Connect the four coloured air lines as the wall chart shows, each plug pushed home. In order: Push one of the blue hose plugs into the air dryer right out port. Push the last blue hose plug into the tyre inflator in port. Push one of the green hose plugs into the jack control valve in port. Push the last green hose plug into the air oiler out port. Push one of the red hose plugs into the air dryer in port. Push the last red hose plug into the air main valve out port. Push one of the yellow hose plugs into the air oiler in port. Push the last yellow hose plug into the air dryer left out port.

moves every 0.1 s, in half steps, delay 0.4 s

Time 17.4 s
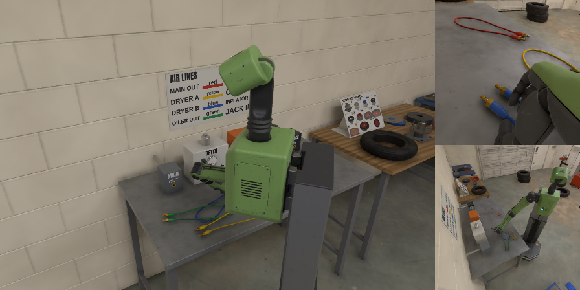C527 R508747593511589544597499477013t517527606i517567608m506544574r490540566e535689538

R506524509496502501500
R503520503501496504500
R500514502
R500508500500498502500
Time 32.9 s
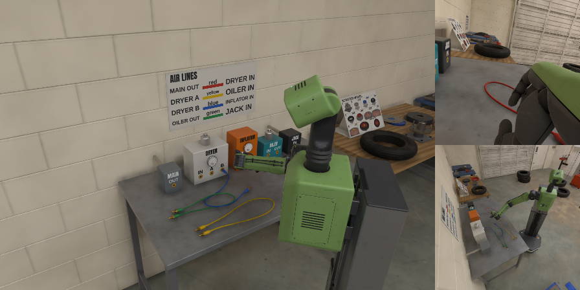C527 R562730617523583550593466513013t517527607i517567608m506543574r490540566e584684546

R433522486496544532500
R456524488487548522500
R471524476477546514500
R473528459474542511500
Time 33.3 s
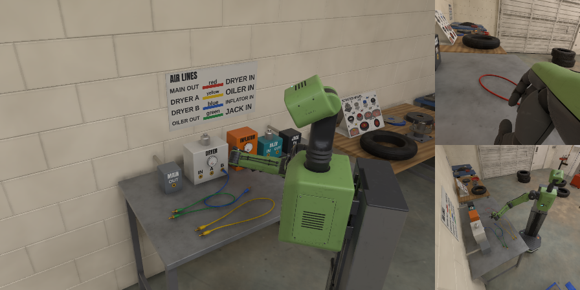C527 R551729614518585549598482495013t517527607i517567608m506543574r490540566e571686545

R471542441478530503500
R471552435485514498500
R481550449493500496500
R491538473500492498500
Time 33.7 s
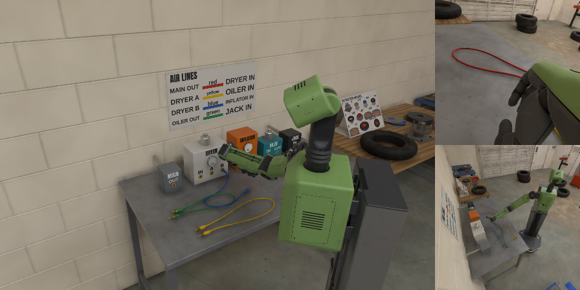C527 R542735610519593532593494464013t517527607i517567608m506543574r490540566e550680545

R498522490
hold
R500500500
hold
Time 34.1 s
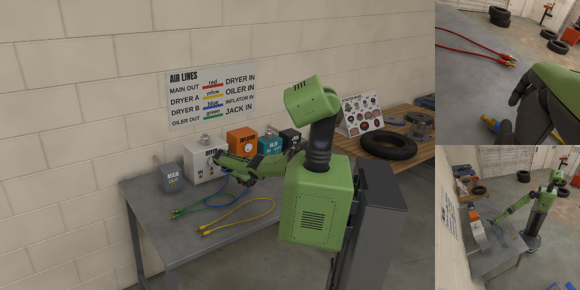C527 R537745598522595522589489457013t517527607i517567608m506543574r490540566e545684541

R500502500502500500500
R504512507505498503500
R505524513507494504500
R505530511507492504500
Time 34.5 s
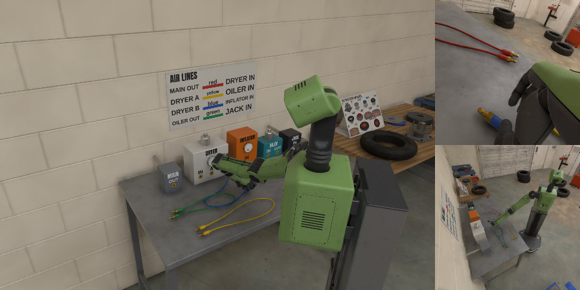C527 R537746597522595523590490458013t517527607i517567608m506543574r490540566e545684540

R501530506507492504500
R500522502505494503500
R498514500502494501500
hold
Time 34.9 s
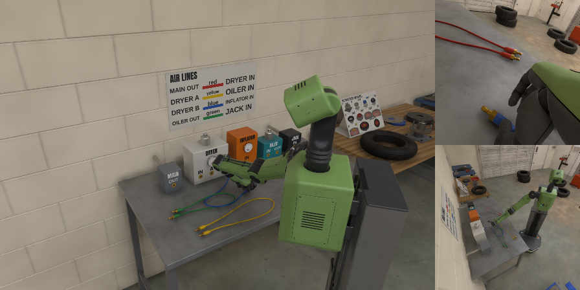C527 R538751599519594528592493461013t517527607i517567608m506543574r490540566e546686540

R500502500
Rt500499500
hold
Rt500504500i500496500
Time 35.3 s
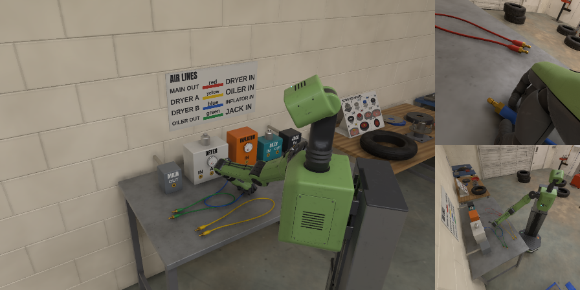C527 R538754600516594531593496465013t517528606i517567608m506543574r490540566e547688539

Ri501495500
Ri501495500
Rt500502500i501495500
Rt500502500i500495500
Rt500500501i500499499
Rt500503498i500496497m500500499r500500499
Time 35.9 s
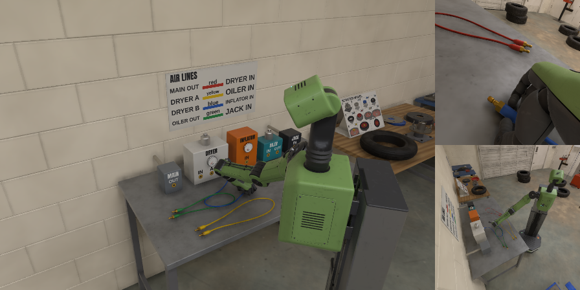C527 R538754600516594531593496465007t518531606i518562608m506543574r490540566e547688539

Rt501508495i502491494m500500497r500500497
Rt501512493i502488493
Rt501511495m500500497r500500497
Rt501512495i502488494m500500497r500500497
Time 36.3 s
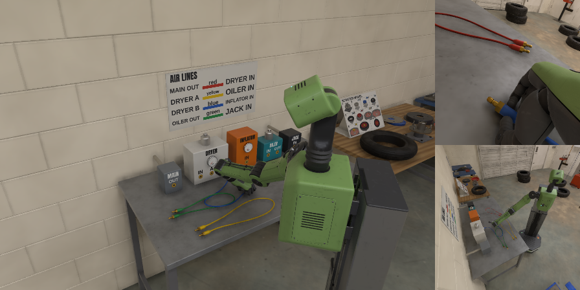C527 R538754600516594531593496465005t518531607i518560608m506543574r490540566e547688539

Rt501508498i502491497m500500497r500500497
Rt501504499i501494499m500500497r500500497
R500498500t501505498i501493497m500500497r500501497
R500484500501500498500t501507496i501491495m500500497r500501497
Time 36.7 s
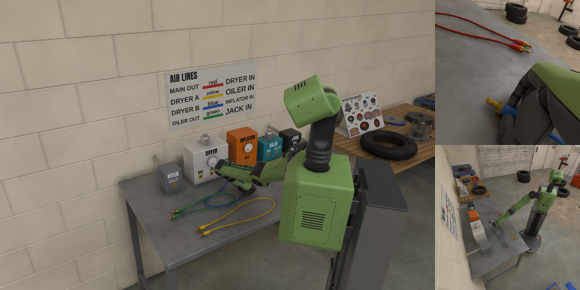C527 R538754600516594531593496465002t517534605i518558606m507544570r490540562e547688539

R499470502i502491495m500500497
R494458510500488498500t501508496i502489495r500501498
R491454515500472498500m500501498
R491458515504452499500
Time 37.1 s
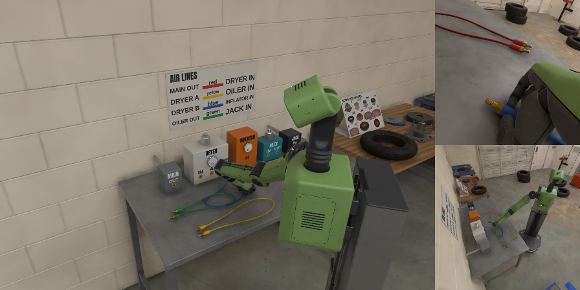C527 R538754600516594531593495465003t518534606i518559608m507544566r490541558e548688539

R491464513508436498500t501509496i502489494m500501499r500501500
R489468507507428496500t501510495
R488470503507430494500t501512494i503487492
R490476500504444493500t501514493i503485491
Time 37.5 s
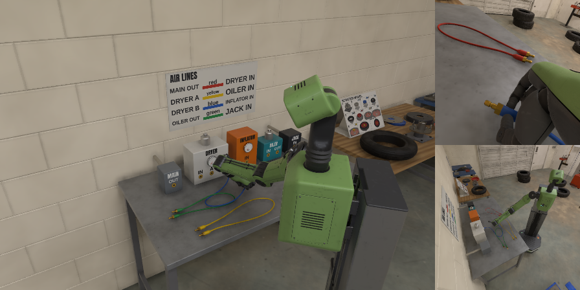C527 R536745602513593533597494478002t518534606i518558608m507544563r490542556e557690540

R492484500500460492500t501515492i503484490
R494492500499478494500
Rt502515492
hold
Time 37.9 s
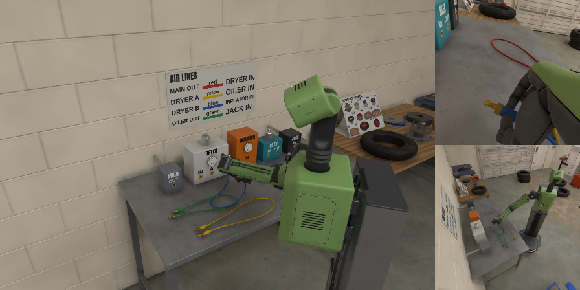C527 R533738604498591541596491527002t518534606i518557608m507545563r490543556e575693540

Rt502514493i501486491r500501499
Rt502509496i501491495m500500499 B500500499
Rt502508496i500491495 B500500490
B500500473
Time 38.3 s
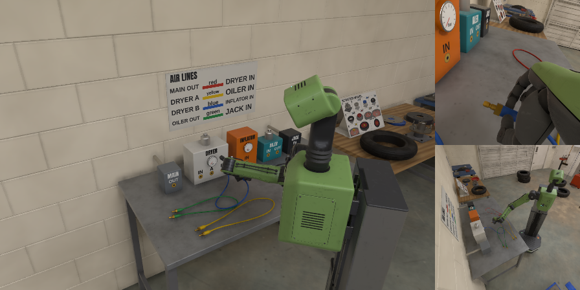C527 R532737604495592540591487540002t517534606i520557608m507545563r490543556e577692540

R502500501 B500500454
R504500501 B500500442
B500500439
B500500444
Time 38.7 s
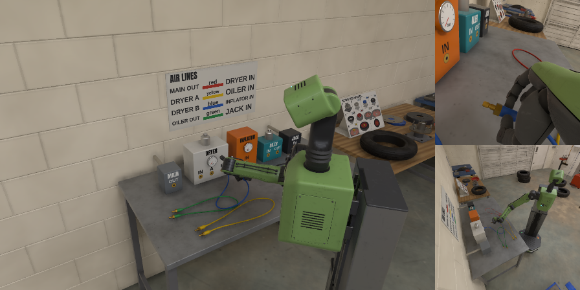C527 R535737604496592540592487538003t518534606i520557608m507545562r490544555e581692540

B500500455
B500500473
B503500490
R498498499 B513500495
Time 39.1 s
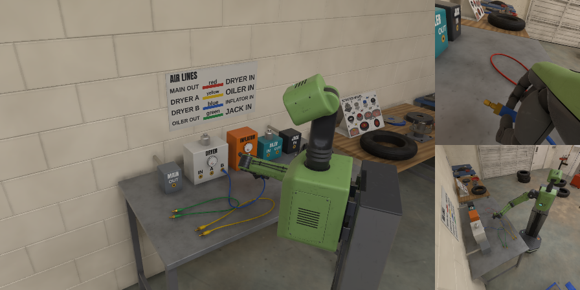C527 R565737610503592540597487523003t518534606i519557608m507545562r490544555e599692539

B528500489
B543499481
B553499476
B558499475
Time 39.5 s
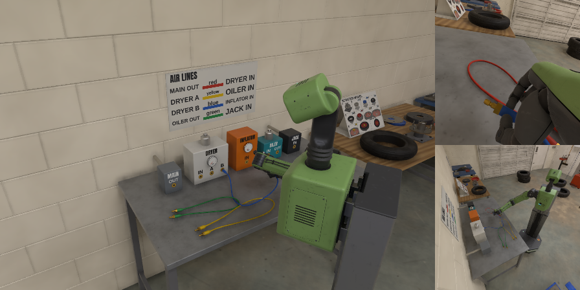C527 R577737611505592540598488515003t519534606i519557608m507545562r490544555e603692538

B557499475
B551499476
B540499481
B526499488
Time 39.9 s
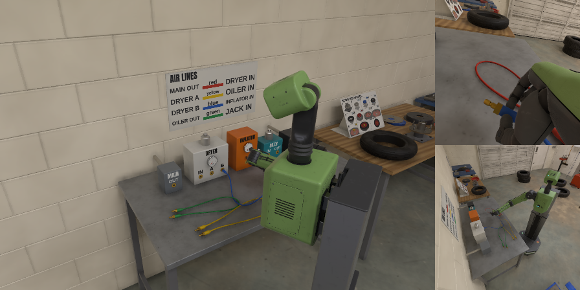C527 R569737622508592539599488509003t519534606i519557608m507545562r490544555e592692547

R503498497
hold
hold
hold
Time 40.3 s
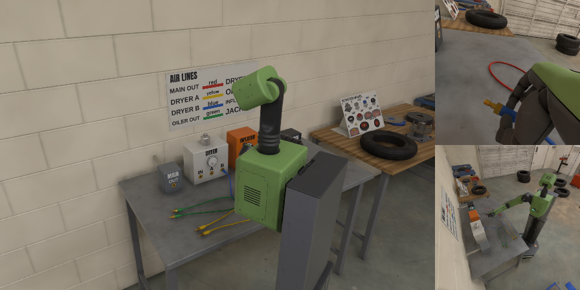C527 R565737631511592539599487503003t519534606i519557608m507545562r490544555e584692555

hold
hold
hold
hold
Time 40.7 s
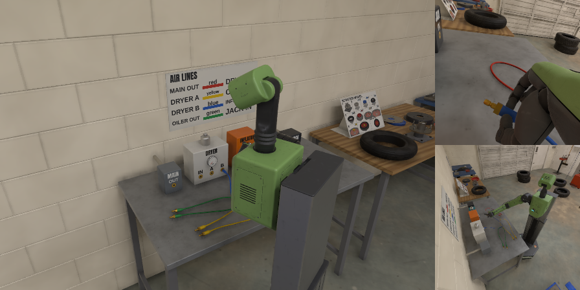C527 R565737631510592539599488503003t519534606i519557608m507545562r490544555e583692556

hold
hold
R498500500500498500500
R493504506496486499500
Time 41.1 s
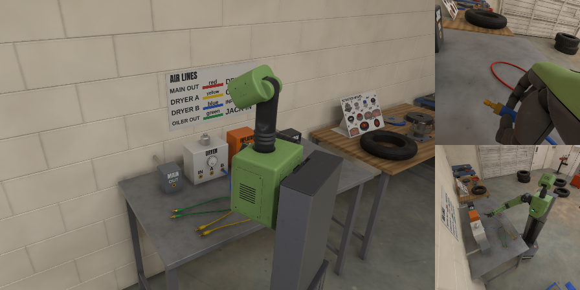C527 R565737631510592539599488504003t519534606i519557608m507545562r490544555e583692556

R485510514489472497500
R477518522484456496500
R468524531482446494500
R465524531484446494500t500510495i502490493m500500501
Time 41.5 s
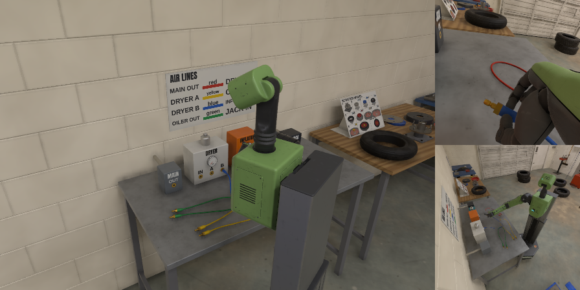C527 R565737631509592539599488505003t519534606i519557608m507545562r490544555e584692555

R463522532486452495500t500512494i502488492
R464516530492466500500t500514493i502486491
R470510528497480503500t501515492i502484490
R482504517499490502500t502517490i502483488
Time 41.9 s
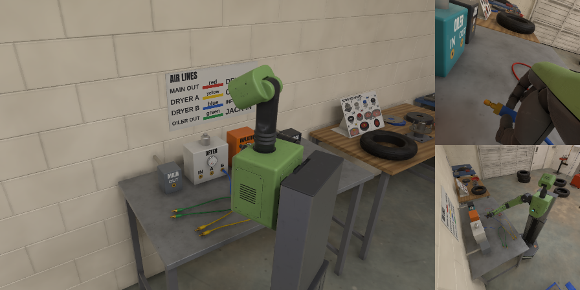C527 R558742637501596528589486543003t519534606i519557608m507545562r490544555e583692555

Rt502516491i502484489
Rt502514493i503485491
Rt501510496i502489494m500500499
Rt501508497i502491495
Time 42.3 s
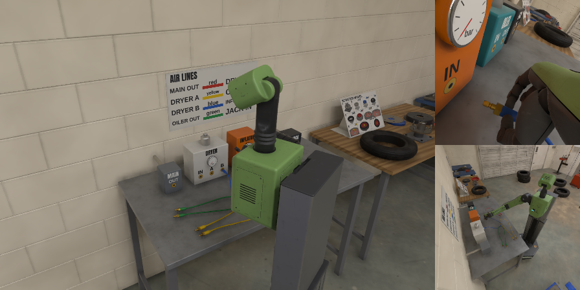C527 R552744642496597524580489558002t517534606i519557608m507545563r490544555e579693556

Rt501508496
hold
hold
hold
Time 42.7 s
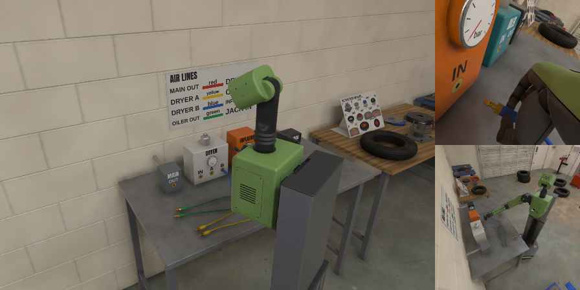C527 R552744642496597524580489559003t518534607i518557608m507545562r490544555e579693556

hold
hold
hold
hold
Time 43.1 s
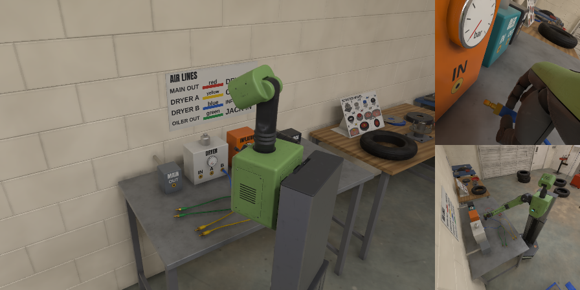C527 R552744642496597524580489559003t518534606i519557608m507545562r490544555e579693556

hold
hold
hold
hold
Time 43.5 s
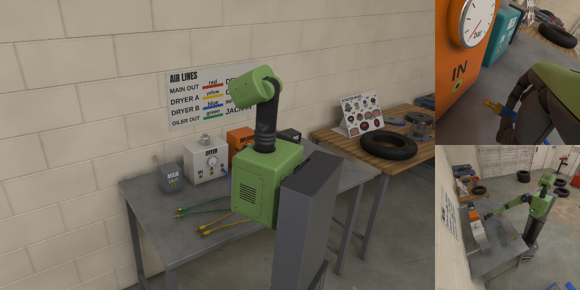C527 R552744642496597524580489559003t518534606i519557608m507545562r490544555e579693556

hold
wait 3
R494500510497504503500
R488500519495506503500
R482500527493504506500
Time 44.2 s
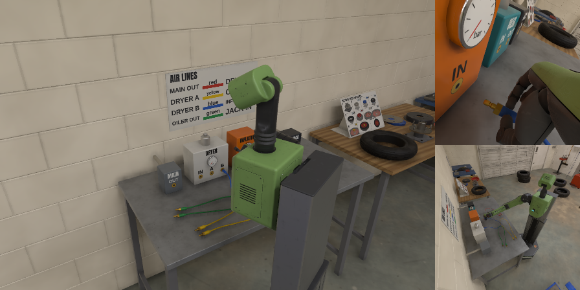C527 R552744642496597524580489559003t518534606i519557608m507545562r490544555e579693556

R481498530495502505500t501511494i501489493m500500501
R484498529497500505500t502513493i502487491
R487498524497500505500t501515492i503486491
R488500519497500505500t502517490i504484489
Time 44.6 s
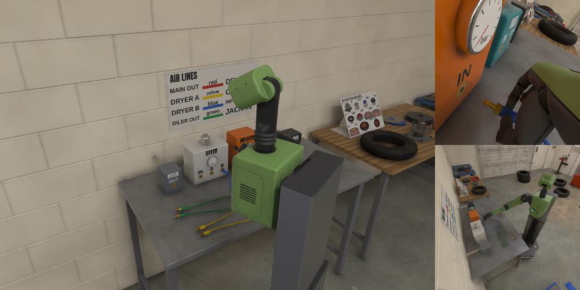C527 R550745645494598521582493556003t518534606i519557608m507545562r490544555e574693559

R488500517499500504500t501516491i503485490
R489500513499500504500t501514492i503486491
R491498513t501512494i503488493m500500499
R496498507499500502500t501510495i502490494
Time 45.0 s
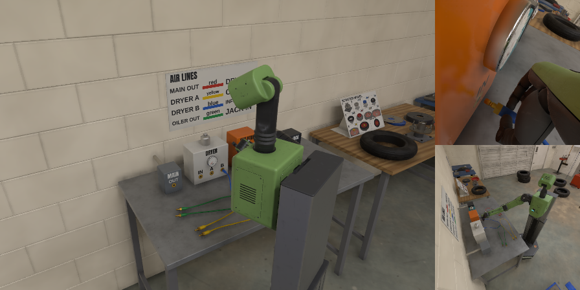C527 R547745651490598518583498556003t519534606i518557608m507545563r490544555e567690562

Ri502489493
Rt502513494i502487492
R499500502t502515492i503485490m500500501
Rt503517491i504484489
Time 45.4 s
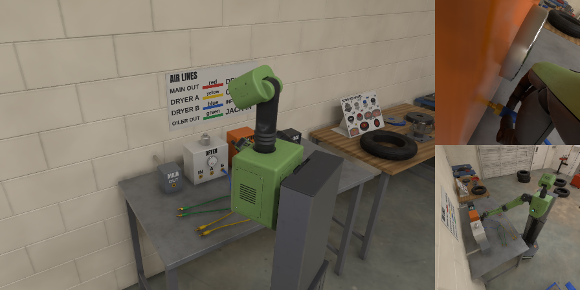C527 R545745653488598517583500556003t518534606i519557608m507545562r490544555e563689564

Rt503518489i503482487
R497498505502500501500t503519489
R493498512510500506500
R488496517515498509500
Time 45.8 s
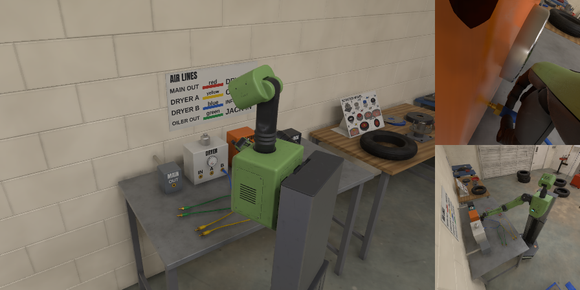C527 R545745653488598517583500556002t517534606i518557608m507545563r490544555e563689564

R488496517513500509500
R486496520511500510500
R481496523504500507500
R483496525501498506500
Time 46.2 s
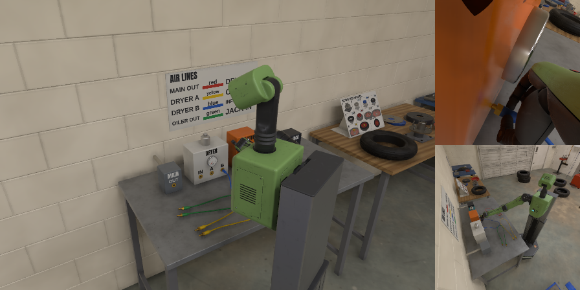C527 R544745654485596522583500556002t517534606i518557608m507545563r490544555e564690563

R485498522
R493500512
R498500507502498500500
R500500500501498498500
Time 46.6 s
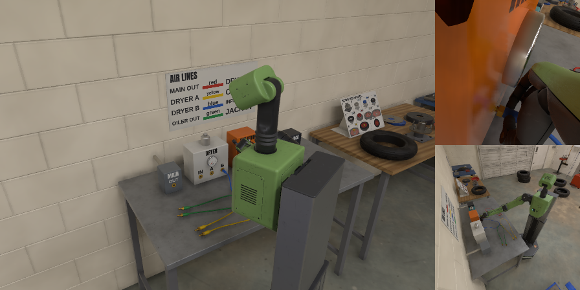C527 R543744657480595525583502556002t514534606i518558608m507545563r490544555e563689564

R503500495501498498500
R505502495501498498500
hold
hold
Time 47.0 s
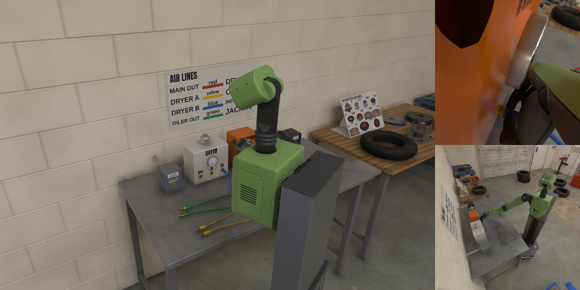C527 R543744656481595527583501556002t515534606i518558608m507545563r490544555e564690563

R501500498
R501500498500500500500
hold
Rt501511495i502489494
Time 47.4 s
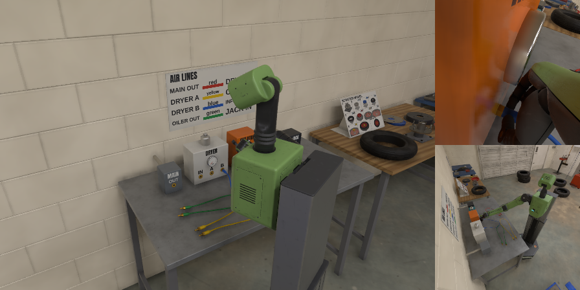C527 R543744656482595527582500557002t516534606i518557608m507545563r490544555e566690562

Rt500501500i500499500
Rt500499500i500501500
Rt500497500i500503500
R502504500t500496499i500503499
R500502500t499494500i499508500m500499502r500499502
Rt500493501i499507500m500499506r500499505
Rt500496500r500499505
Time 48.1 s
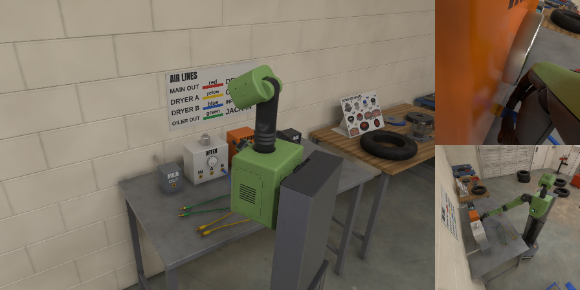C527 R544744656482595527582500557005t517532607i518559609m507545563r490544555e566690562

Rt501501500i500501499m500500506r500499505
Rm500500506r500499505
R500494498r500499504
R502484493501502498500r500499503
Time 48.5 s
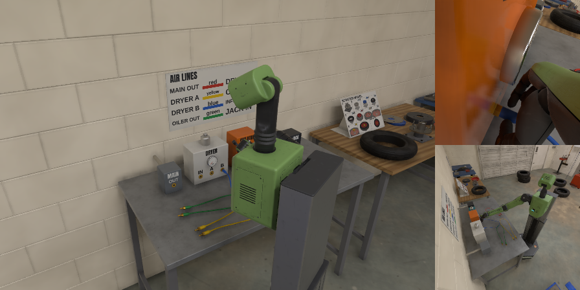C527 R544745656482595527583500556016t516525607i517567608m507544568r490542560e566690562

R507476486503500495500r500499502
R510472475506494490500
R512472464507484486500
R508472449510472481500
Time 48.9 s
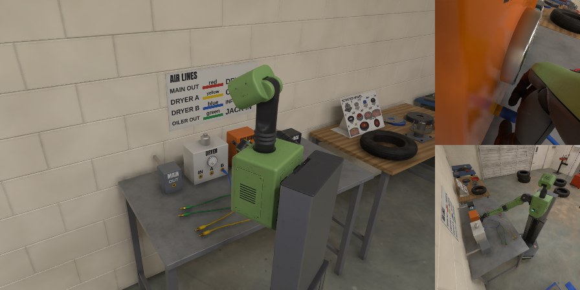C527 R544743655483595527583499556013t517527607i517567607m507544574r490541565e567690562

R504476431509462479500
R500478416508456475500
R500482401504452474500
R498484391501450473500
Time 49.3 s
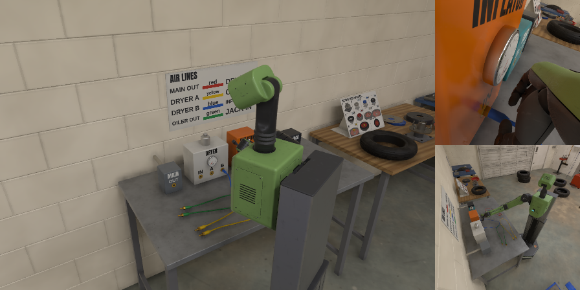C527 R546737648489594531575487565013t517527607i517567607m507544574r490540566e580691558

R497488387498450474500
R494490392494454475500
R491492407492460477500
R491496432494470483500
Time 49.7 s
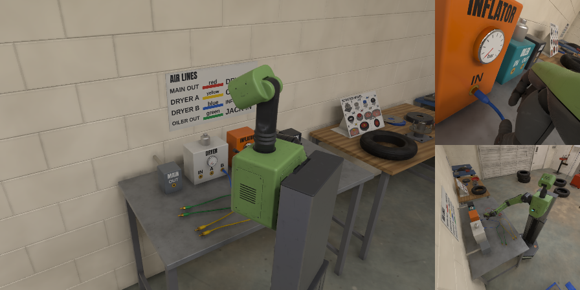C527 R547733631495594533550474582013t517527607i517567607m507544574r490540566e601683552

R493500456495480489500
R497504480497490495500
hold
hold
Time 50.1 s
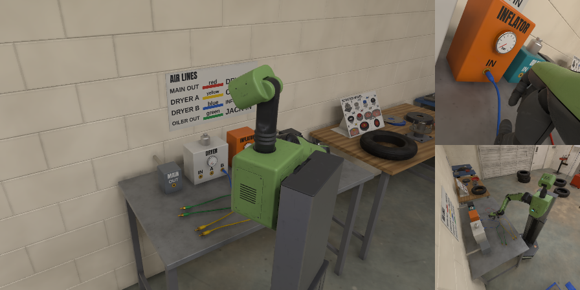C527 R546730610501596530517471594013t517527607i517567607m507544574r490540566e611670553

hold
R500500498 B500500502
B500500508
B500500518
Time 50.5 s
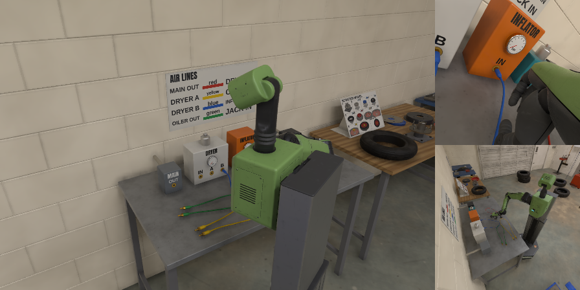C527 R546730606503596528510472596013t517527607i517567607m507544574r490540566e612668554

B500500528
R496500501 B500500538
B500500547
B500500556
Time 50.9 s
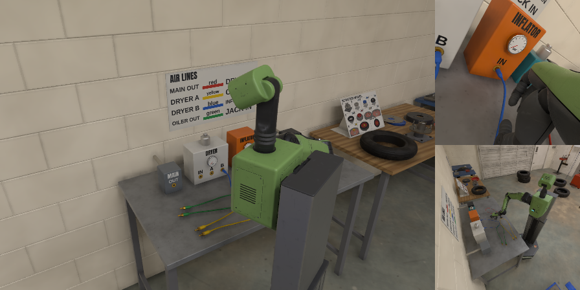C527 R544730605502596528509472596013t517527607i517567607m507544574r490540566e610668555

B500500563
R498498499 B500500569
B501500573
R498500499 B501500577
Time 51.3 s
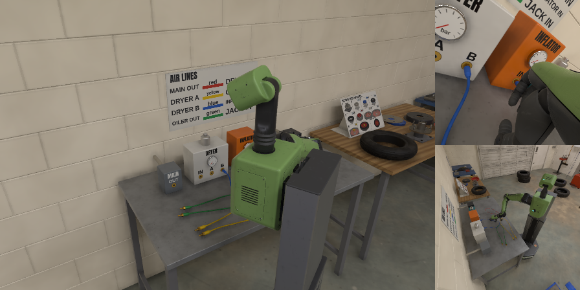C527 R525730604499596528497472596013t517527607i517567607m507544574r490540566e596669562

B501500581
B501500583
B501500582
B501500582
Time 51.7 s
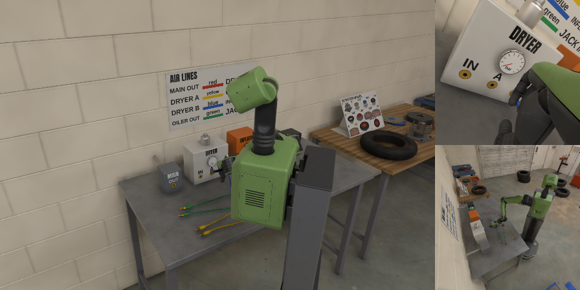C527 R490730595493596527475472593013t517527607i517567607m507544574r490540566e571670570

B501500580
B501500577
B501500572
B501500566
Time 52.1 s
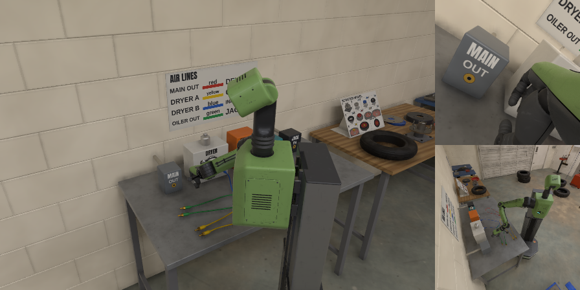C527 R461730580487596525456472585013t517527607i517567607m507544574r490540566e542670573

B500500559
B500500551
R502500501 B501500542
B501499533
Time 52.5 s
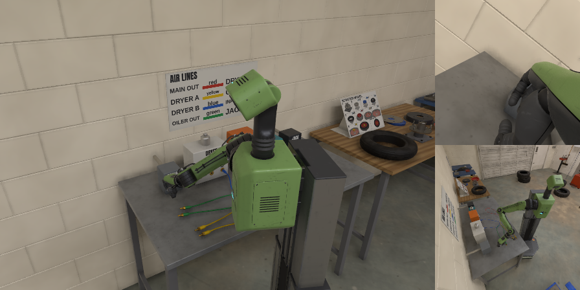C527 R435730558482596521438472573013t517527607i517567607m507544574r490540566e517670569

B501499524
B500499514
R502498501
B494499502
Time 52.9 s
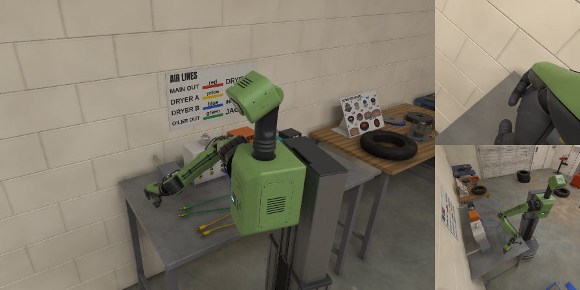C527 R422730541479596518428472564013t517527607i517567607m507544574r490540566e502669565

R502500501 B486499504
B476499506
B468500505
B459500506
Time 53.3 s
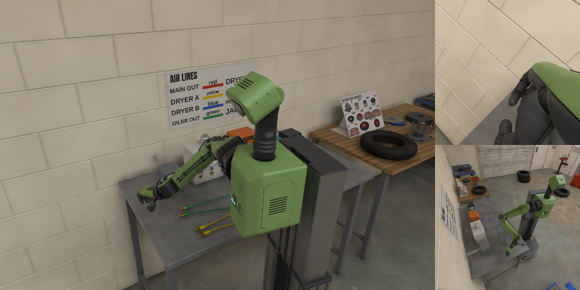C527 R419730537478596518426472561013t517527607i517567607m507544574r490540566e499668564

B452500509
B446500513
B440500516
B436500519
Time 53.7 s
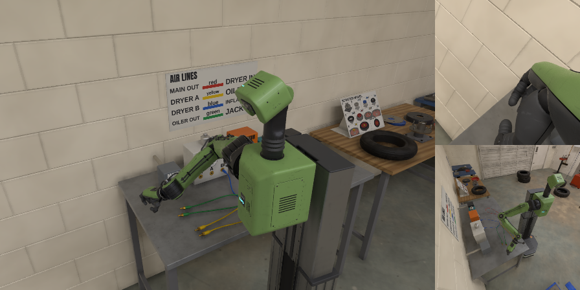C527 R426731536478596517423472558013t517527607i517567607m507544574r490540566e506668566

B433500521
R500498500 B430499524
R500500498 B428499526
R500500498 B428499525
